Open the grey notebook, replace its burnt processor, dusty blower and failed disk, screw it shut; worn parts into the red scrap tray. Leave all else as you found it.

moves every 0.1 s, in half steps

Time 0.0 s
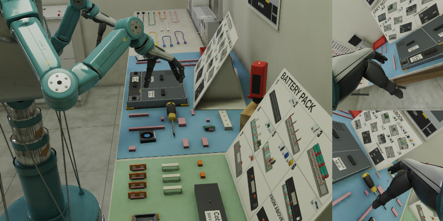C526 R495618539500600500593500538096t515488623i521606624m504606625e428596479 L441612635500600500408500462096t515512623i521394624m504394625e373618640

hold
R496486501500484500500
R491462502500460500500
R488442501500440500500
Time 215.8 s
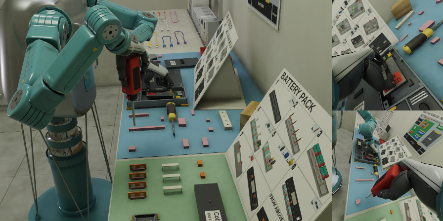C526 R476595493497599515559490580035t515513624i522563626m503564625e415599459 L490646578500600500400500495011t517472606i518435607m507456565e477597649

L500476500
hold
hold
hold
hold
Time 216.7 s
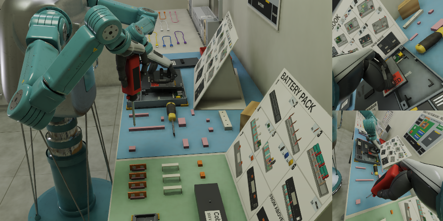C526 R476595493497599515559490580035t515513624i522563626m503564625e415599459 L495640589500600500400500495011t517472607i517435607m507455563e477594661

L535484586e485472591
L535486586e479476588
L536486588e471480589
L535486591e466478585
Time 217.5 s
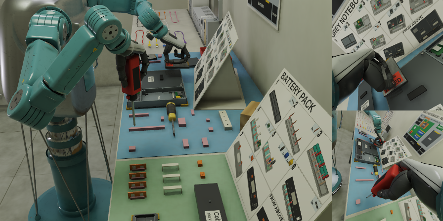C526 R476595493497599515559490580035t515513624i522563626m503564625e415599459 L510634626500600500400500495011t517472607i517435607m507455563e464584696

L535480586e455478556
L535482584e458478547
L538482584
L538482584
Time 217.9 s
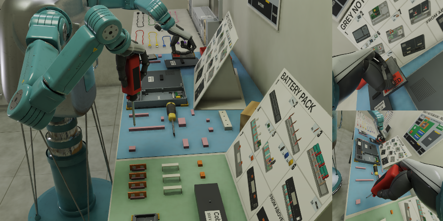C526 R476595493497599515559490580035t515513624i522563626m503564625e415599459 L516631642500600500400500495011t517472607i517435607m507455563e455580706

L537484587
L536484585
L536486585
L536490585
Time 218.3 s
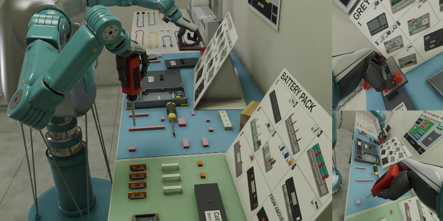C526 R476595493497599515559490580035t515513624i522563626m503564625e415599459 L524627660500600500400500495011t517472607i517435607m507455563e448577712

Ri498471486 L541498584
L547506582e495494504
L553516578e509496496
L557522572
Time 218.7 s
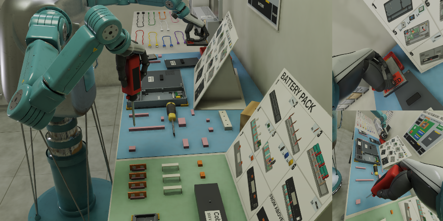C526 R476595493497599515559490580035t516513624i520563625m503563625e415599459 L534628677499600500400499495011t517472607i517435607m507455563e447576713

L559530568
L561536564
L561540562
L560544560
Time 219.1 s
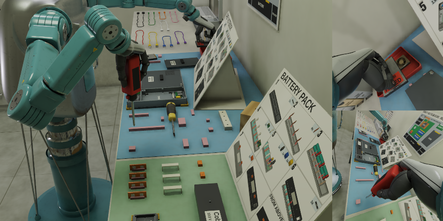C526 R476595493497599515559490580035t517513624i519563625m503563625e415599459 L548636693499600500400499495011t517472607i517435607m507455563e454580707

L555552554500502497500
L546558545
Rt502544486 L526558528502500499500
L510550510
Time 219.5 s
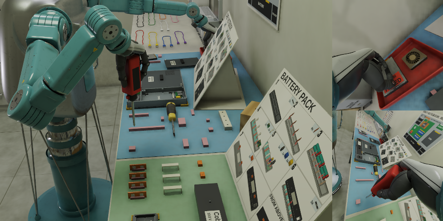C526 R476595493497599515559490580035t517513624i519563625m503563625e415599459 L557647703500600500400500496011t517472607i517435607m507455563e463586697

L502536499
L500524497t500493497i501507497m500500499
Lt500498499i500502499m500500499
L499508498t500501500i500499501m500500501
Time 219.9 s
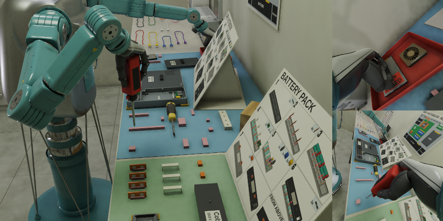C526 R476595493497599515559490580035t516513624i519563625m503563625e415599459 L558651703501600500400501496011t517472607i518435607m507455563e464588695

Li500498500m500500501
Lt500502500i500497500
Lt500503500
L499504498t499507502i499494501m500500501
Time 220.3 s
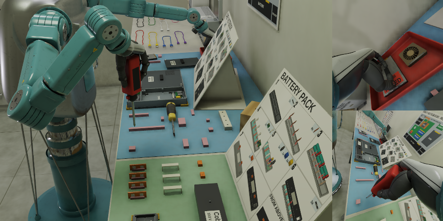C526 R476595493497599515559490580035t516513624i519563625m503563625e415599459 L558652703500600500400500496014t517474606i518433607m507455564e464588695

Lt499508502i498493501m500501505
Rt502544486 Lt500507500i499492501m500500506
Li499494501m500500506
Lm500500505
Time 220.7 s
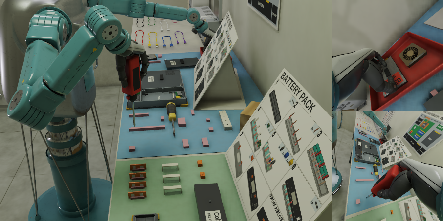C526 R476595493497599515559490580035t515513624i519563625m503563625e415599459 L558652703501600500400501496025t516481606i517426607m507456570e464588695

Lt500501500i499499501m500501505
Lt500498500i500502500m500501502
Lt500494499i501506499m500500498
Lt500491499i501509498m500500497
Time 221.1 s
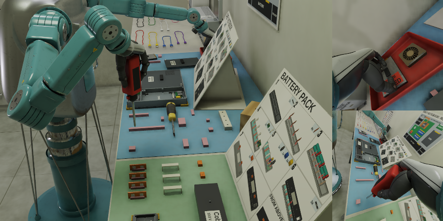C526 R476595493497599515559490580035t515513624i519563625m503563625e415599459 L558652703501600500400501496024t516480606i516426607m507457574e464588695

Lt501492498m500500497
Lt501495499m500500497
Lt501499500i500500501m500500497
Lt500500501i500501501m500500497
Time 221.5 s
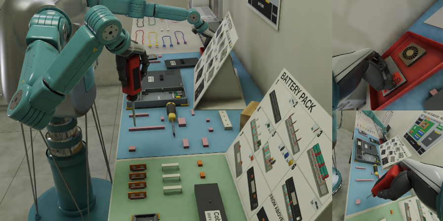C526 R476595493497599515559490580035t515513624i519563625m503563625e415599459 L558652703500600500400500496012t517472605i518434605m507456569e464589695

Rt502544486m502485493 L500498500t500501501i500500501m500500497
L500480500i500501501
L497456500500502500500
L486442501500514500500i500499500m500500503
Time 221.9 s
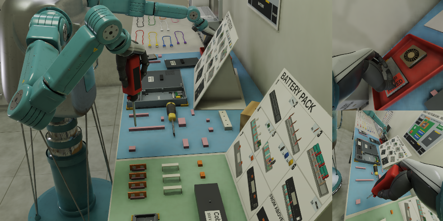C526 R476595493497599515559490580035t514513624i520563625m504564625e415599459 L558650702500600500400500496012t517473606i518434607m507456566e463587696

L471442502500530500500t500503500i500496500m500500506
L448462504498550501500t499505501i499494501m500500506e459484546
L432484503498566501500m500500504e454492542
L424496502498574501500m500500503
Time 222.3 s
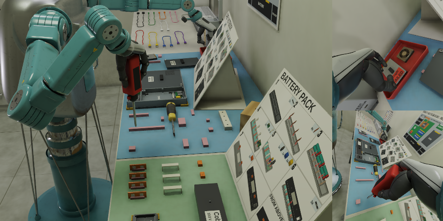C526 R476595493497599515559490580035t513513624i520563625m504564625e415599459 L550640703500600501403500523018t517476606i517430607m507457572e455583706

L423498500498576501500t500501500
L424498502498576501500
L426500501498576501500
L426500501498576501500
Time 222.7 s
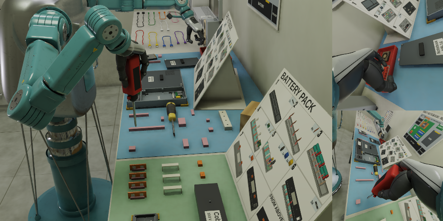C526 R476595493497599515559490580035t513513624i520563625m504564625e415599459 L532639703500600501433500574020t516478606i517428608m507457574e449584710

L424496502498576501500
L422496503498576501500
L422498503500576503500
L421498504500576503500
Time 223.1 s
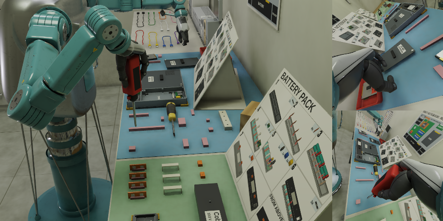C526 R476595493497599515559490580035t513513624i520563625m504564625e415599459 L516639704501600500482500598020t516478606i517428608m507457574e448584711

Rt505544487i500472487 L421496504500576503500e489490508
L421496504500574503500e487488512
L422496503498574501500
L424496502498576501500
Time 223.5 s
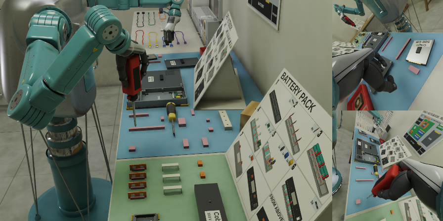C526 R476595493497599515559490580035t514513624i521563625m505564625e415599459 L500638705501600500535500594020t516478606i517428608m507457574e444583713

L424498502500576503500
L425498504500576503500
L425498504500576503500
L425500504501574502500
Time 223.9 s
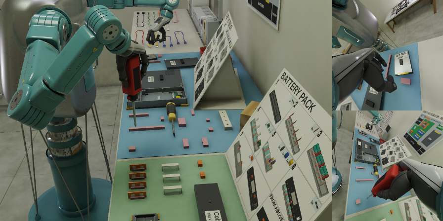C526 R476595493497599515559490580035t514513624i521563625m505564625e415599459 L486637705501600500575500567020t516478606i517428608m507457574e437582717

L428506501501570502500
Rt506544486 L446524501498552501500
L466538501498534501500
L483530500500516503500
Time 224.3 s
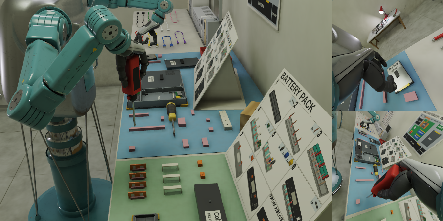C526 R476595493497599515559490580035t515513624i521563625m505564625e415599459 L473641706500600500596500526020t516478606i517428608m507457574e430581720

hold
L500500500500500500500
hold
hold
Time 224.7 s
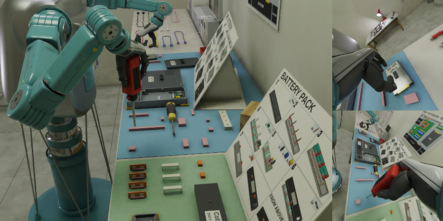C526 R476595493497599515559490580035t515513624i521563625m505564625e415599459 L472643706500600500597500524020t516478606i517428608m507457574e430581720

hold
L500520500
L497538500
L497542500
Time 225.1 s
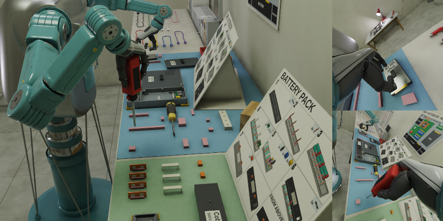C526 R476595493497599515559490580035t515513624i521563625m505564625e415599459 L472646706500600500597500524020t516478606i517428608m507457574e431583720

L498534501e506502498
L498526501
L498520501
L497518500
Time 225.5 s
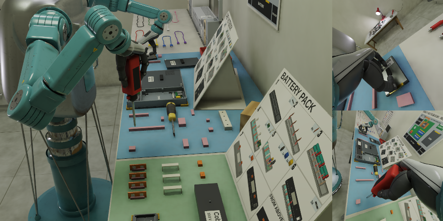C526 R476595493497599515559490580035t515513624i521563625m505564625e415599459 L471653706500600500597500524020t516478606i517428608m507457574e432583719

L500516500
L500510500
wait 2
Lt501498500i500502501
Rt506544486 Lt501495500i500504501
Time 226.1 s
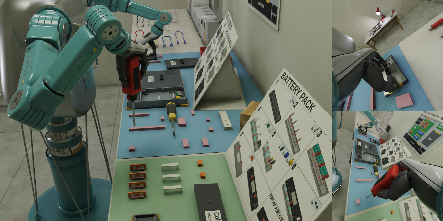C526 R476595493497599515559490580035t515513624i521563625m505564625e415599459 L471654706500600500597500524020t516478606i517428607m507457574e432584719

hold
Lt500499500i500500501
Lt500497499i500503499m500500498
Lt500494498i501506498m500500497
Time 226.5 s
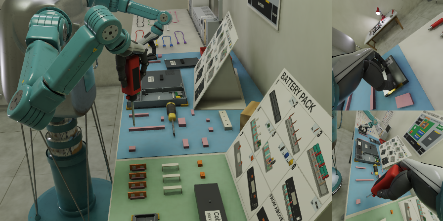C526 R476595493497599515559490580035t516513624i521563626m505563625e415599459 L471654706500600500597500524014t517474605i517432606m507457574e432584719

Lt501493498i501507498m500500497
Lt501493499i501506499m500500497
Lm500500497
L500500500t501493499i501506499m500500497
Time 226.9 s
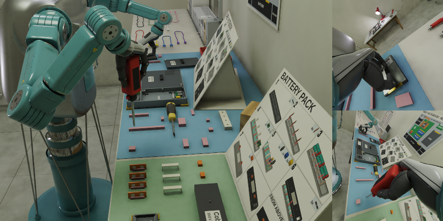C526 R476595493497599515559490580035t516513624i521563626m505563625e415599459 L471654706500600500597500524011t517472605i518434606m507457570e432584719

L501496502t501492498i501507498m500500497
L500492503i501508498m500500497
L500484503
L500468500t501491497i501508497m500500497
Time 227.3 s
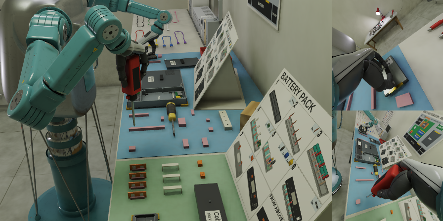C526 R476595493497599515559490580035t516513624i521563626m505563625e415599459 L471652706500600500597500524011t518472606i518435608m507457566e431584719

L500456500
L500452500
L500456500t500490496m500499499
L500474500
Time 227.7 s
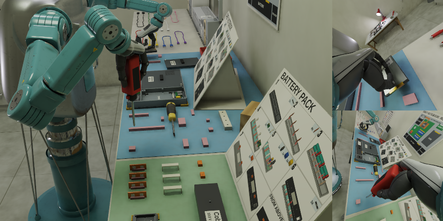C526 R476595493497599515559490580035t516513624i521563626m505563625e415599459 L471644706500600500597500524011t518472607i517435608m507456564e430581720

hold
hold
hold
hold
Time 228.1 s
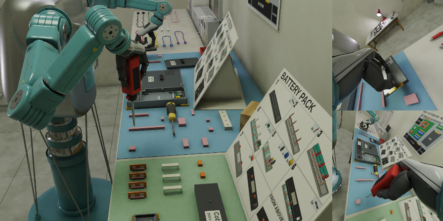C526 R476595493497599515559490580035t516513624i521563626m505563625e415599459 L471642706500600500597500524011t517471607i517435608m507456563e430580720

L507498462500502500500
L513496423500504500500
L515496404500504500500
L514496402500504500500
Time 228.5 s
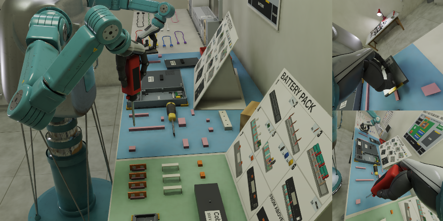C526 R476595493497599515559490580035t516513624i521563626m505563625e415599459 L474642691500600501598500522011t517471607i517435608m507456563e434583718

L513494403498504501500
L512494406498504501500e546506475
L515494406499506498500e553498470
L515494404499506498500e556502465
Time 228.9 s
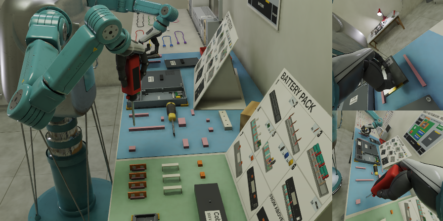C526 R476595493497599515559490580035t516513624i521563626m505563625e415599459 L477640671500600500598500518011t517471607i517435608m507456563e444585713

L515496404498504501500e559510458
Rt503544486m500486494 L515500404498504501500e561502454
L514500405500504500500e560500450
L512498406500504500500e556506445
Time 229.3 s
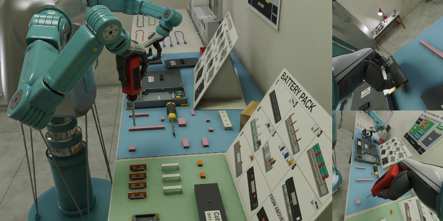C526 R476595493497599515559490580035t516513624i521563626m504563625e415599459 L479640653500600501599500515011t517471607i517435608m507456563e457585703

L514498405497504500500e553512440
L515498404497506500500e552510433
L515498404e549508428
L517496402500504500500
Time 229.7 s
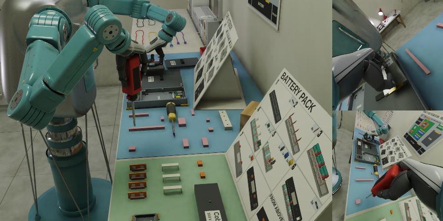C526 R476595493497599515559490580035t515513624i521563626m504564625e415599459 L482640632499600500599501512011t517471607i517435608m507456563e468588689

L515494404500504500500
L513494403499506498500
L513494403
L513494400499504498500e529496408
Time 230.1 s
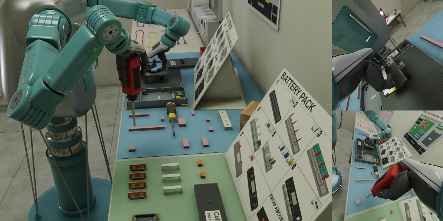C526 R476595493497599515559490580035t515513624i521563626m504564625e415599459 L485639612499600500600501508011t517471607i517435608m507456563e476589670

L514496402499506498500e524492405
L515498404e517492402
L514496405500504500500e509492398
L512496406500504500500e505482396
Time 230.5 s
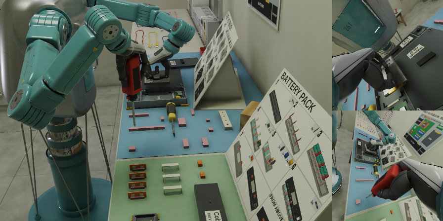C526 R476595493497599515559490580035t515513624i521563626m504564625e415599459 L488638588499600500600501504011t517471607i517435608m507456563e480587649

L510504420499504498500e499478411
L508514441499504498500e493488430
L506518471e493500460
L503518490
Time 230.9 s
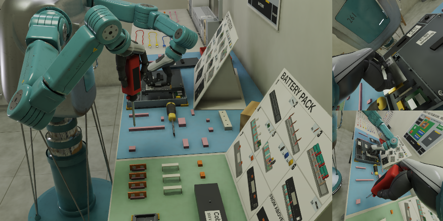C526 R476595493497599515559490580035t515513624i521563626m504564625e415599459 L489641578499600500600501502011t517471607i517435608m507456563e479585634

L500516500
L498514501499500498500
hold
L500502500
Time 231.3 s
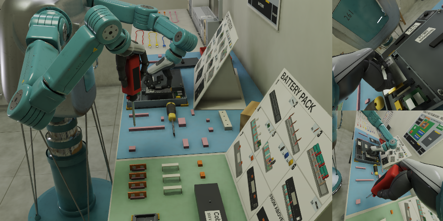C526 R476595493497599515559490580035t515513624i521563626m504564625e415599459 L490643578500600500600500502011t517471607i517435608m507456563e478586634

hold
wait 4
L498508501500498500500
L500516503500496500500
L500518503
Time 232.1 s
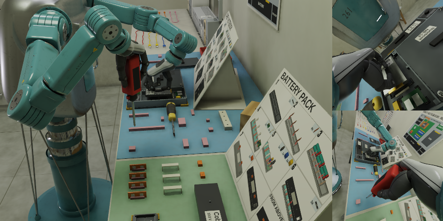C526 R476595493497599515559490580035t515513624i521563626m504564625e415599459 L489646578500600500600500504011t517471607i517435608m507456563e478587634

L500514503
L500510500
L501508502
L500506500
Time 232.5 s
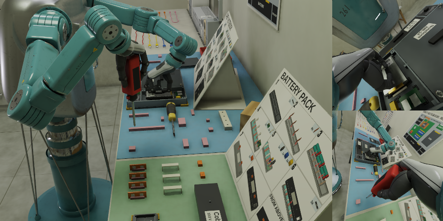C526 R476595493497599515559490580035t515513624i521563626m504564625e415599459 L490648578500600500600500504011t517471607i517435608m507456563e478589634

L497506500
L497504500
L501502502
L502502503
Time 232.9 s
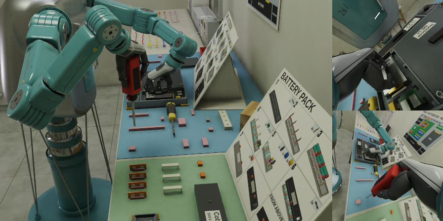C526 R476595493497599515559490580035t515513624i521563626m504564625e415599459 L490649579500600500600500504011t517471607i517435608m507456563e478589634

L500502503
L498502504
L498502504
L500504503
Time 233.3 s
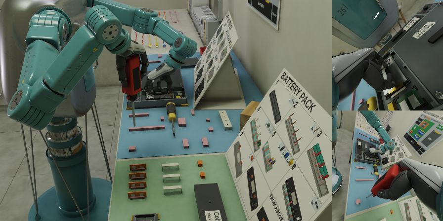C526 R476595493497599515559490580035t515513624i521563626m504564625e415599459 L489649579500600500600500504011t517471607i517435608m507456563e478590634

L501504502
L501504502
L500504503
L498502501
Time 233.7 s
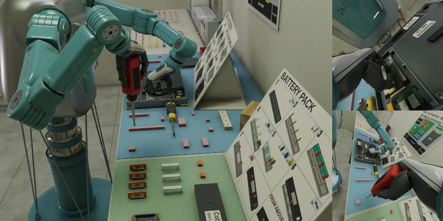C526 R476595493497599515559490580035t515513624i521563626m504564625e415599459 L489650579500600500600500504011t517471607i517435608m507456563e478590634

hold
L500500500
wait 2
Lt501493497i501507497
Lt500498499i500502499
Lt500501500i500499500
Li500498500
Lt500502500i500498500
Lt500503501i500497500
Lt499506500i499495500m500500502
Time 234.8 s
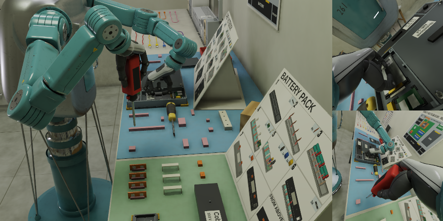C526 R476595493497599515559490580035t515513624i521563626m504564625e415599459 L489650579500600500600500504015t517474607i517431608m507456563e478590634

Lt500505500m500501506
Lt500503499m500500506
Lm500500506
Lm500500505
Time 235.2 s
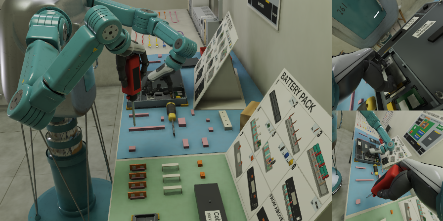C526 R476595493497599515559490580035t515513624i521563626m504564625e415599459 L489650579500600500600500504021t516478606i517428608m507456571e478590634

hold
L500498500m500500503
L500490500
L500480500
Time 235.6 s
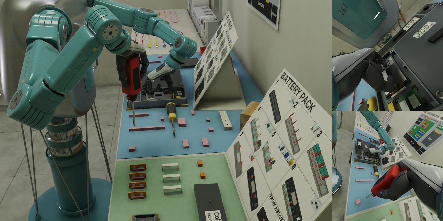C526 R476595493497599515559490580035t515513624i521563626m504564625e415599459 L489649579500600500600500504021t516478606i517428608m507456574e478590634

L501466502
L501460502
L500472500
hold
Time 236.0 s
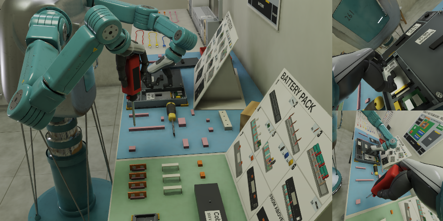C526 R476595493497599515559490580035t515513624i521563626m504564625e415599459 L490642579500600500600500504021t516478606i517428608m507456574e479587635

L500498500
hold
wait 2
L506500525500476500500t501495500i501505500e506498545
L513498550500450500500e509500593
